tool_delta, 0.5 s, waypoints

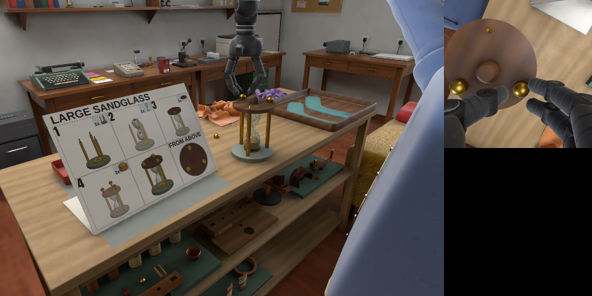R 75 265 1003, 0 100 0, -93 0 36, 25, tips 0 -24 176, 15 23 178, -15 23 178. Base. Camera 493, 0 44 90, 100 1 0

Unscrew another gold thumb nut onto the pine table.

R501500510500500513501t500499500i500500500m500500500 B500500500
